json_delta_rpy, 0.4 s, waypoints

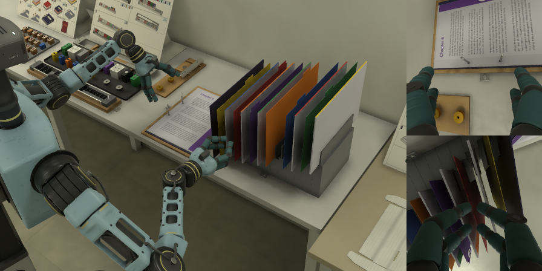R 569 -171 140, 98 18 -8, -15 94 31, 7, tips 19 -11 131, 19 11 131, -19 11 131, -19 -11 131. L 635 259 95, 32 -44 -84, -94 -23 -24, 112, tips 19 66 131, 19 -66 131, -19 -66 131, -19 66 131. Base. Camera -123 -1065 1211, 42 61 -67, 79 -62 -7

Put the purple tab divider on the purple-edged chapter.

{"right": {"position": {"x": 19.5, "y": -62.7, "z": 26.1}, "rotation": {"roll": -16.7, "pitch": -7.5, "yaw": 5.2}, "thumb": {"thumb_x": 0.0, "thumb_y": -0.2, "thumb_z": 0.1}, "index": {"index_x": 0.0, "index_y": 0.3, "index_z": -0.5}, "middle": {"middle_x": 0.0, "middle_y": -0.3, "middle_z": 0.2}, "ring": {"ring_x": 0.0, "ring_y": -0.6, "ring_z": 0.2}}, "left": {"position": {"x": 0.0, "y": -0.4, "z": 0.1}, "rotation": {"roll": 0.1, "pitch": 0.0, "yaw": 0.0}}, "base": {"forward": 0.0, "left": 0.1, "turn_left": 0.0}}
